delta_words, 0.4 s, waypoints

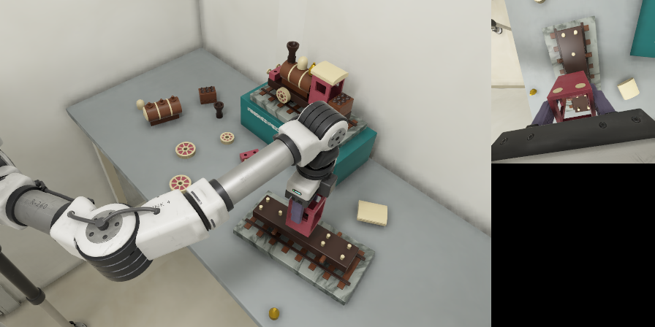R 123 648 469, -1 100 1, 57 0 82, 58. Base. Camera 813, 0 74 67, 100 0 0

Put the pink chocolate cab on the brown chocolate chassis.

R right 41 down 20 near 25 cw 2 tipright 1 close 10 B500500500
